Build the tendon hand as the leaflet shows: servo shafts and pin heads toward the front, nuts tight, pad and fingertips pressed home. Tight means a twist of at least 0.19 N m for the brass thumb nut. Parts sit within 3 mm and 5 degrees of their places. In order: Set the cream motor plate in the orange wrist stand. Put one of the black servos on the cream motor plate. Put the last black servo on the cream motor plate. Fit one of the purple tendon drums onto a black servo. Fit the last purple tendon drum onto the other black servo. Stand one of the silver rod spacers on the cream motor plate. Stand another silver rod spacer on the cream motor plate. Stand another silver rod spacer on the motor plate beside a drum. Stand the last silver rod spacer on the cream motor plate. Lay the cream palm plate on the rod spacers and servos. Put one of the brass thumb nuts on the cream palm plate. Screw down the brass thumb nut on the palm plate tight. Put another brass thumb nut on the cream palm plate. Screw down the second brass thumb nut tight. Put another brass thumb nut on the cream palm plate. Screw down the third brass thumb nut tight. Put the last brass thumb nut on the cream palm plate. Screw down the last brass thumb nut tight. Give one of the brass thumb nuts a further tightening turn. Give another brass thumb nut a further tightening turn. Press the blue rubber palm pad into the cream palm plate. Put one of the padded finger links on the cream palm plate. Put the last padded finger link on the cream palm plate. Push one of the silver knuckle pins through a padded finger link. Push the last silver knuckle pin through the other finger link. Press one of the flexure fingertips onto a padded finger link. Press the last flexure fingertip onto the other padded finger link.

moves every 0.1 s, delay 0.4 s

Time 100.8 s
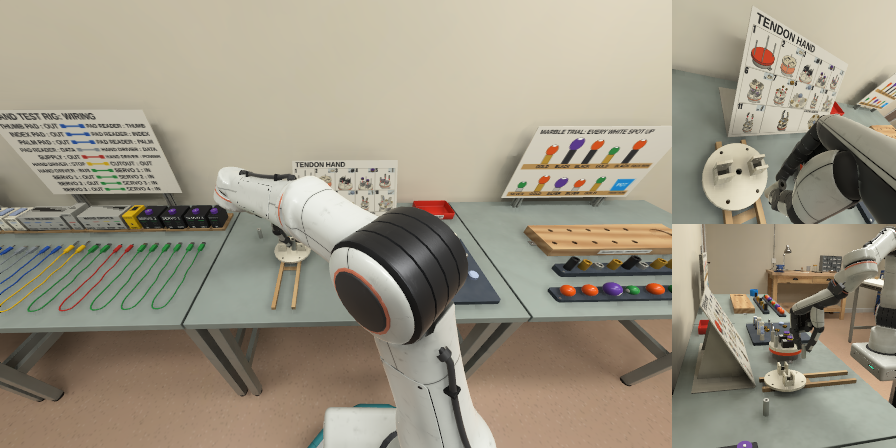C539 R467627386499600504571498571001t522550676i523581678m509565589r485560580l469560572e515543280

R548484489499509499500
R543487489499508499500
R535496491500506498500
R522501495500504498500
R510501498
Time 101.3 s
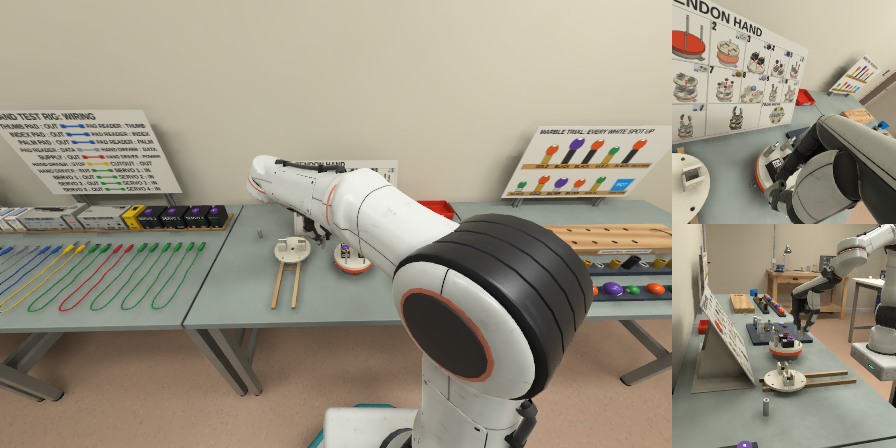C539 R493619379500600505581497558001t522550676i523581678m509565589r485560580l469560572e526538269

hold
hold
hold
R502502500
R503504501
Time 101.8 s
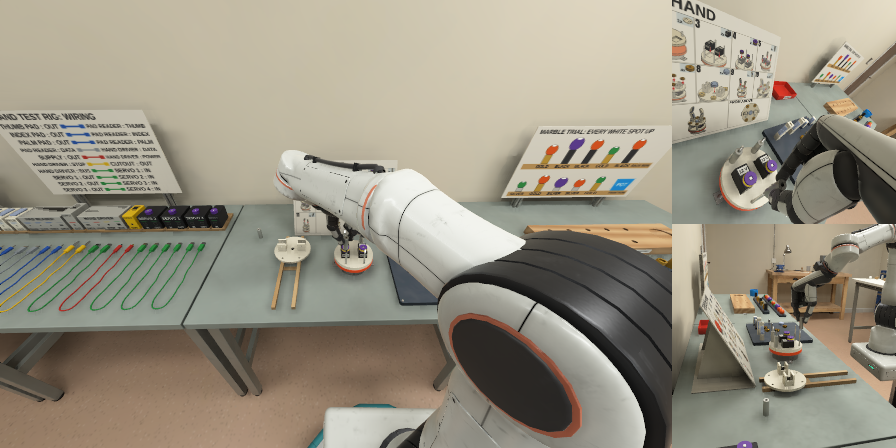C539 R505618376501600504585496552001t522550676i523581678m509565589r485560580l469560572e529537266

R503503501
R503500501
R502499501
R500499501
R499500500
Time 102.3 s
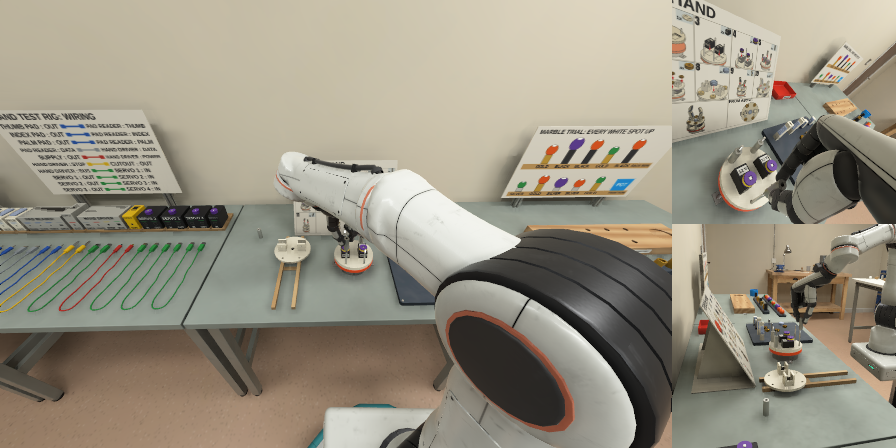C539 R505619376502600504585496552001t522550676i523581678m509565589r485560580l469560572e529537266

R499500499
R501499498
R502499497
R503500498
hold
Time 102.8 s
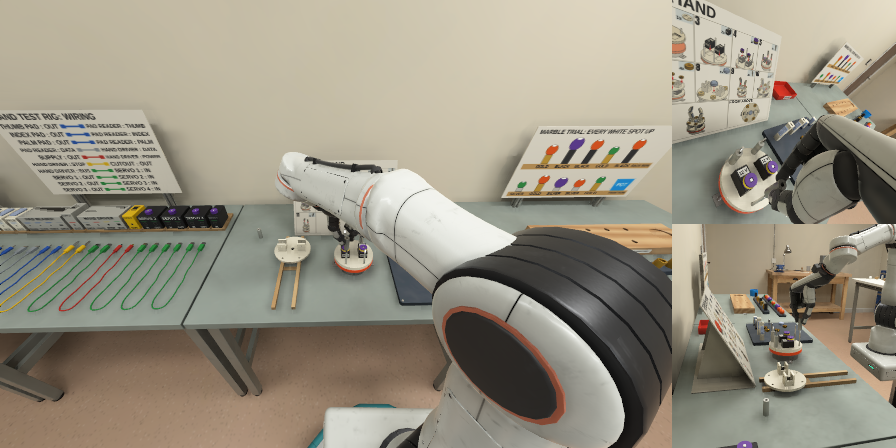C539 R506619377502600504585496552001t522550676i523581678m509565589r485560580l469560572e529538267

R502501500
R501503501
R500503500
hold
hold
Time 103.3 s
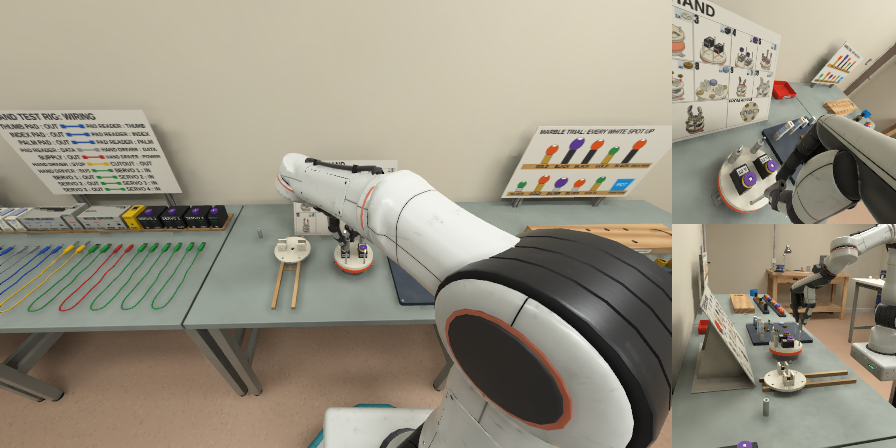C539 R506619376502600504585496552001t522550676i523581678m509565589r485560580l469560572e529537266

hold
R501510500
R501522500
R501527499
R500526500501500500500
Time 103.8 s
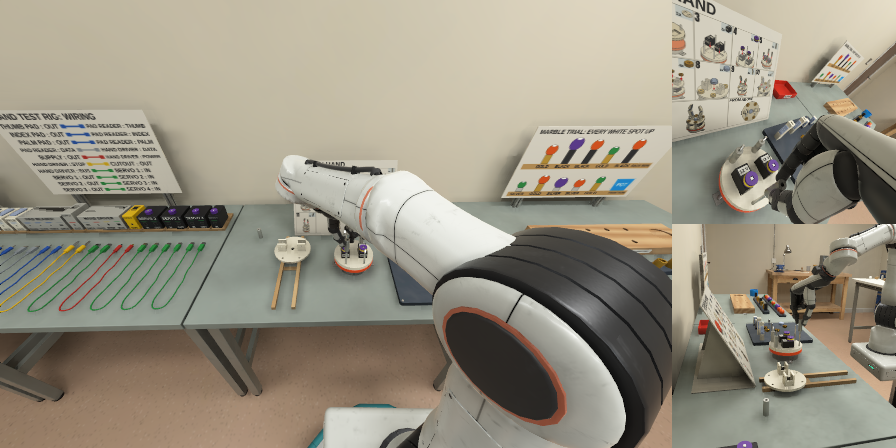C539 R506620377502600504585496552001t522550676i523581678m509565589r485560580l469560572e529537267

R500522500
R500517499501500500500
R501508499
hold
hold
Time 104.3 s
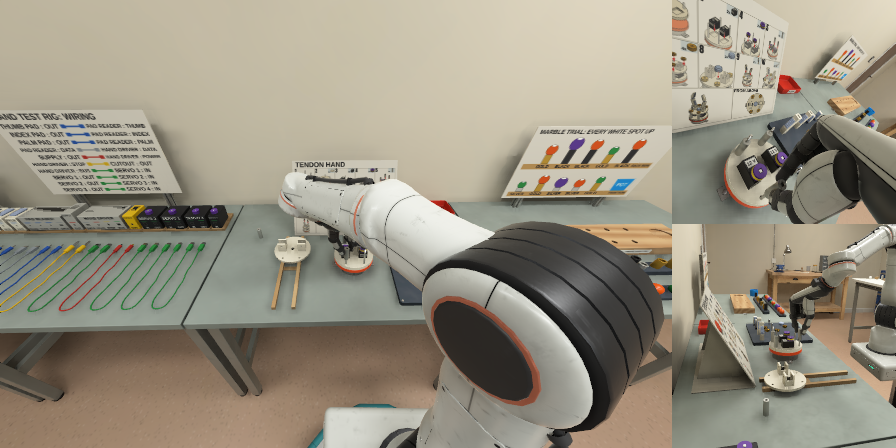C539 R506631377502600504585496552002t521550676i523581678m509565589r485560580l469560572e527538269

Rt501508498i501492498
Rt500503499i500497499
Rt500499500i500501500
Rt500499500i500501500
Rt500498500i500502500
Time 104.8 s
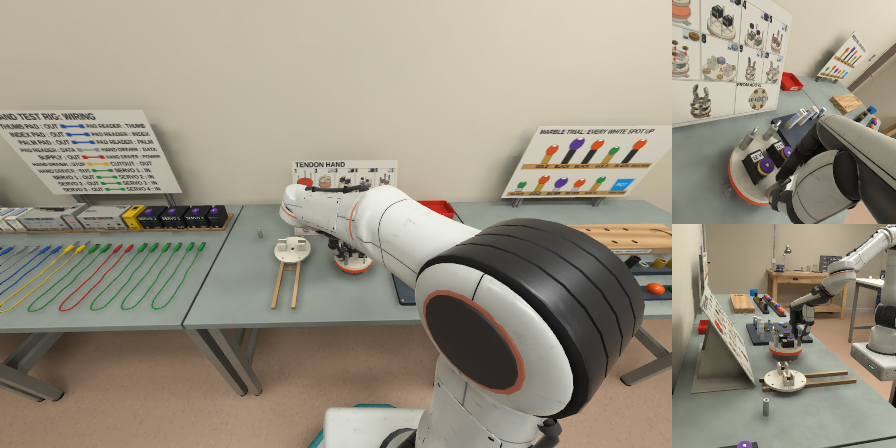C539 R506636377502600505585495552002t521550676i523581678m509565589r485560580l469560572e527538270

Rt500498500i499502500
Rt500495500i499506500m500499502r500499502l500499502
Rt500497500m500501505r500498506
Rm500499507r500499505l501497507
Rm499498511r500498509l501499504
Rl501498507
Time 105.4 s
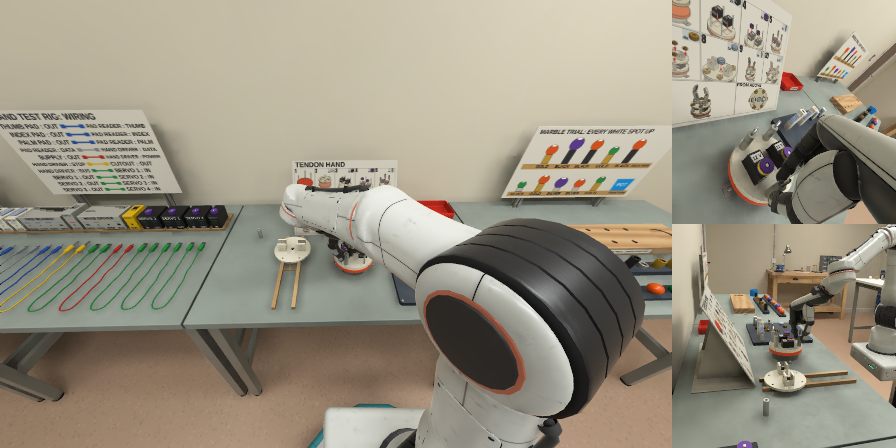C539 R506636377502600505585495552006t521547677i522583678m509564589r485560580l469560572e527538270

Rm499501505r500499507l501499506
Rm500500503r500500503
Rm500500503r500500502
Rl501500501
R500497500t500498500i499502500
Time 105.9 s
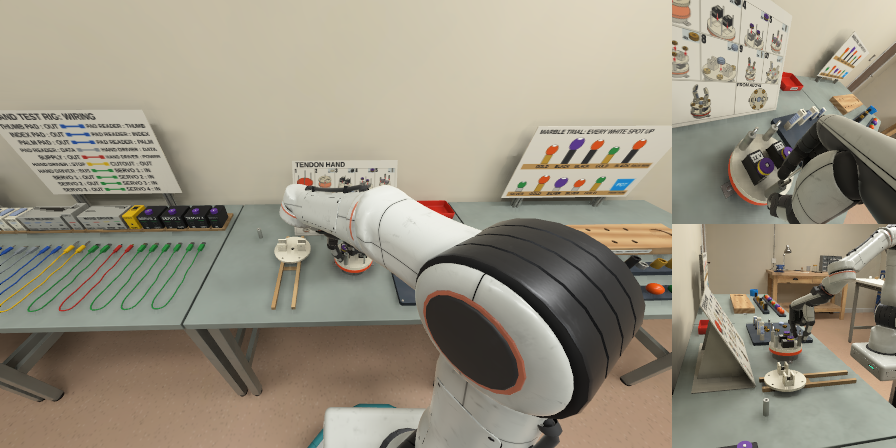C539 R506636377502600505585495552010t521544676i522589678m509562601r486557590l469557579e527538270

R500481499500498500500m500500501
R497465500500496500500
R485461507500491500500i500501500
R471470515499487500500
R461488521499485500500
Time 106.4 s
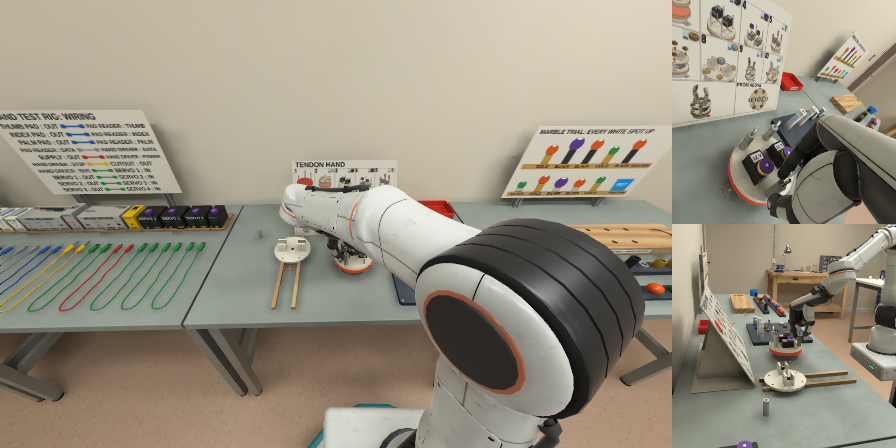C539 R506635377502600505585495552012t521543677i522590678m509562605r486557594l470556584e527538269

R458503525500484500500
R456510527500484501500
R454511527500484501500
R454512526500484501500
R453513526500484502500
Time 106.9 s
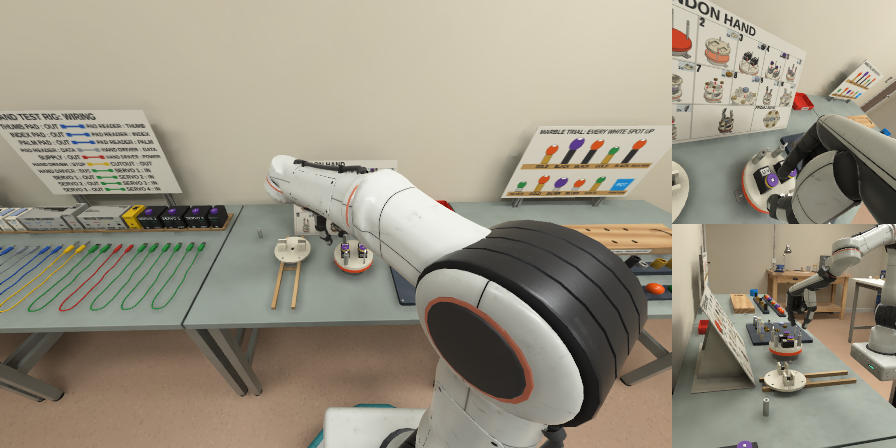C539 R495620383502600505575496566013t521542676i522591678m509562606r486557594l470556584e526538271

R454514526500484502500
R454513527501484502500
R453511527501484502500
R452510526501484502500
R453510526501484502500
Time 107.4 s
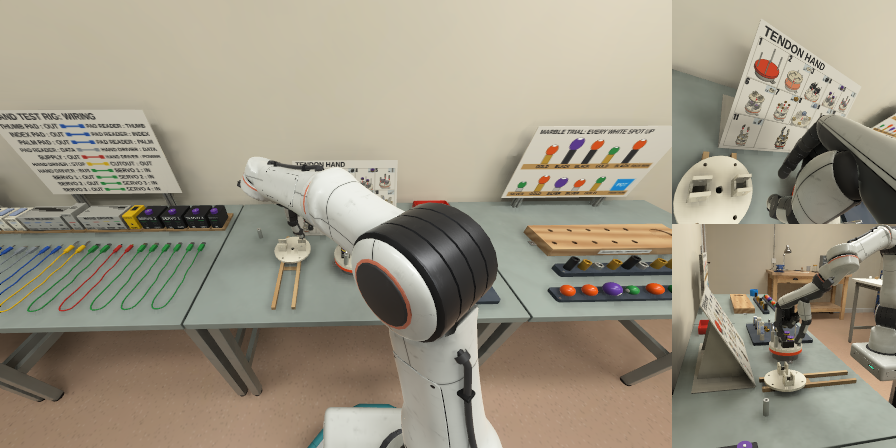C539 R470627397501600502552497585013t521542676i522591678m509562606r486557594l470556584e515544284

R453509525500484502500
R453509526500484502500
R455509525501485503500
R461509522501487503500
R470507517501490502500
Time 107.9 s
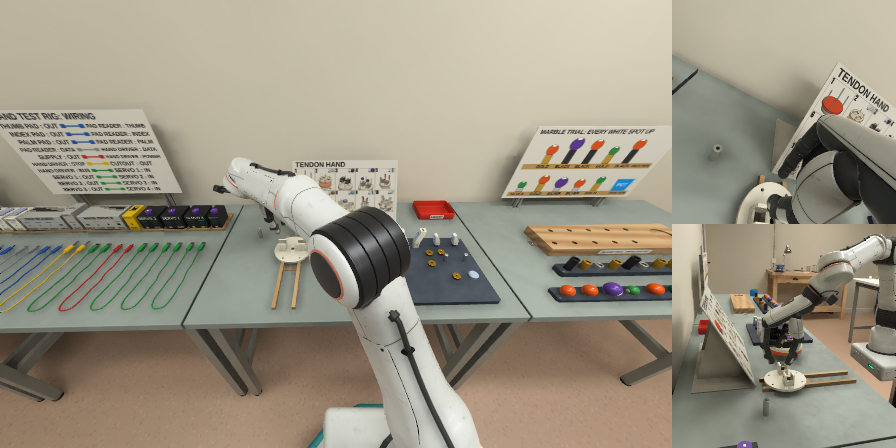C539 R443633414501600501522499598013t521542676i522591678m509562606r486557594l470556584e500559301

R484504509501494502500
hold
R501498500
hold
R500501500
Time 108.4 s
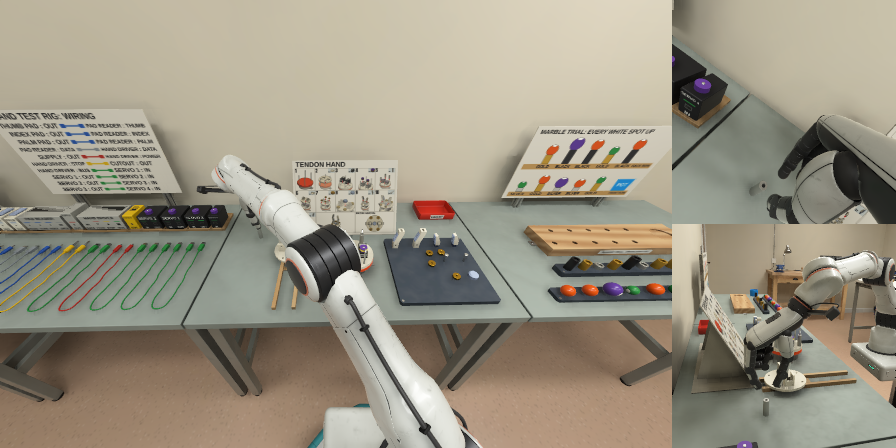C539 R423638425500600499498501600013t521542676i522591678m509562606r486557594l470556584e491575312

R500511499501500501500
R500521498
R500522498
R500518499
R501509500
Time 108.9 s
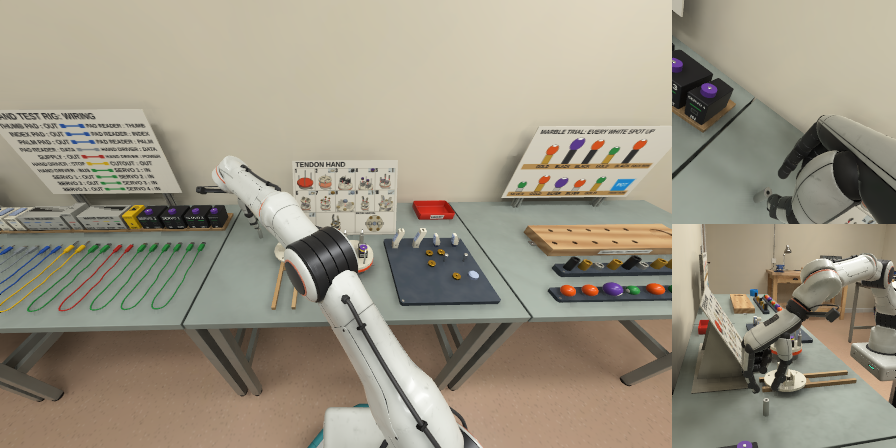C539 R422639426498600500498500600013t521542676i522591678m509562606r486557594l470556584e491574312

hold
R501498499
Rt500502500i500496500
Rt500505500i500494500
Ri500494500
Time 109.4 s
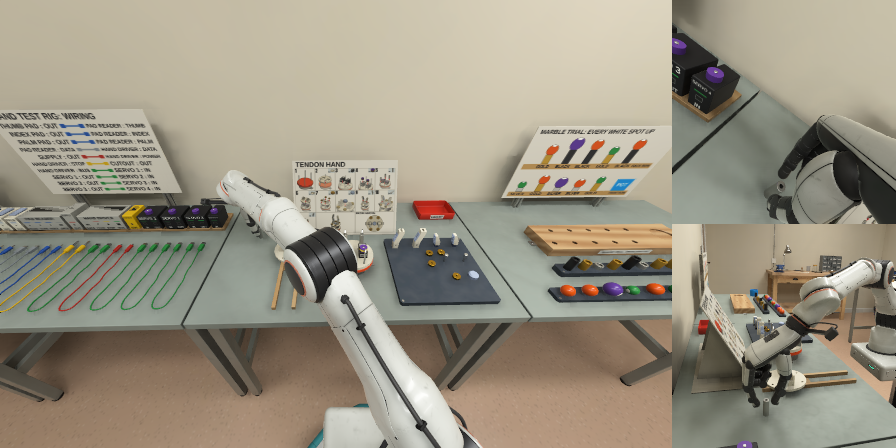C539 R422649425498600501498499600013t521542676i522591678m509562606r486557594l470556584e491575312

Rt500504500i501493500
Rt500504500i501494500
Rt500504500i501493500
Rt500502500i500496499
Rt501506498i501493497m500500497r500501498l500500499
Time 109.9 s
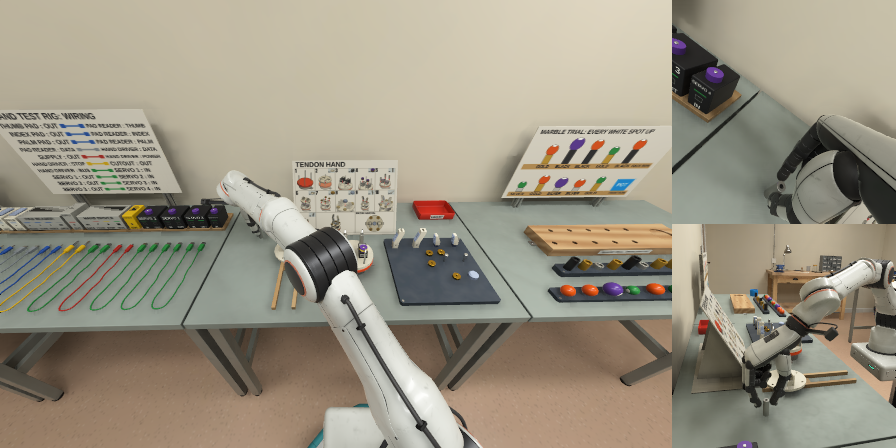C539 R422648425498600501498499600006t521546676i522586679m509562606r486557594l470556584e491574312

Rt501510497i501490496m500499495r500500496l500500496
Rt502511496i502490496r500500496l501501496
Rt502512497i502489497m500500495r500500496l501501496
Rm500500495r500500496l501501497
R501497499r500501496l501501497
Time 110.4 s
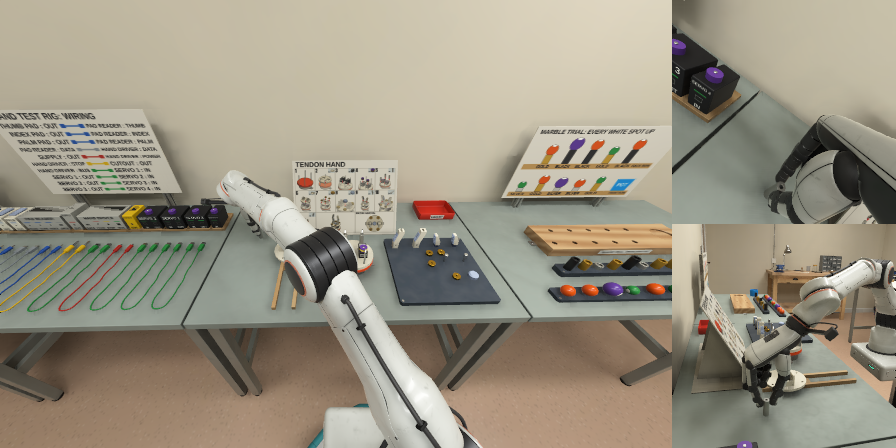C539 R422648425498600501498499600003t521547677i523581679m509562605r486557593l470556584e491574312

R501492499m500500496r500501496l500501497
R501487499m500500496r500501496l500501497
R501483499
R502484498m500500496r500501496l500501497
R502489498
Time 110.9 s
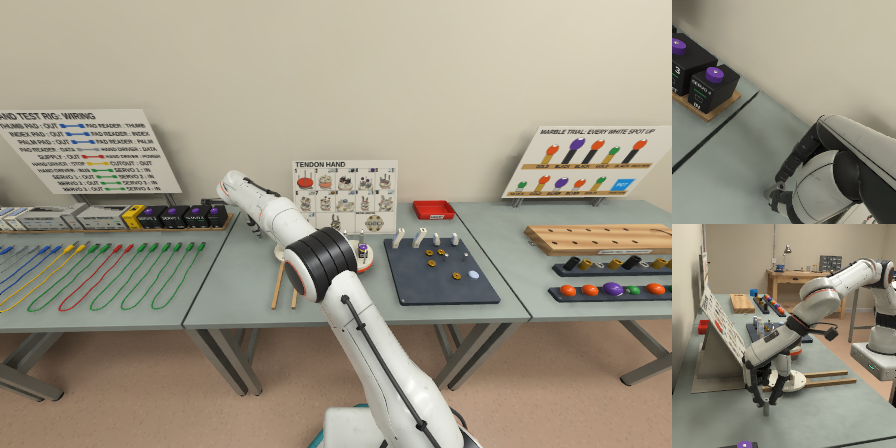C539 R422648425498600501498499600001t521549677i523580679m509562597r486557587l470557578e491574312

Rm500501497r500502498l500501498
hold
Rm500502498r499502499
R502496499500501500500
R507483495500504501500
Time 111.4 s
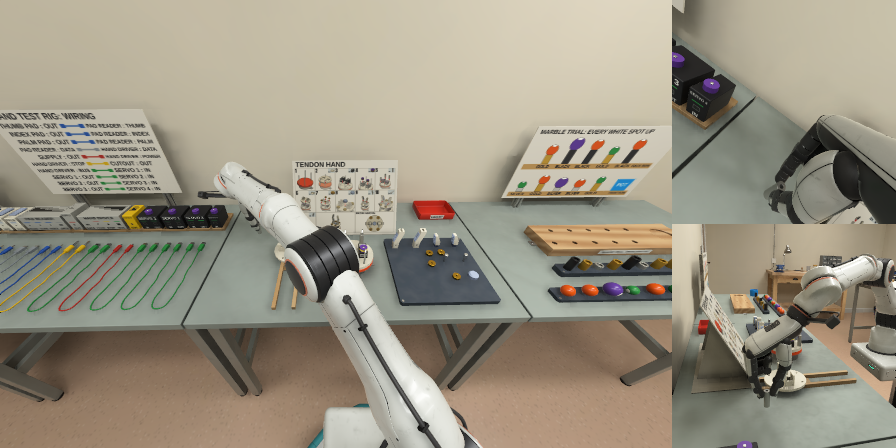C539 R422642425498600501498499600001t521549677i523580679m509562591r486559581l469559573e492573311

R515471491501508501500
R529469486501511500500
R540477481500513499500
R547484478499514499500
R548489477499514499500
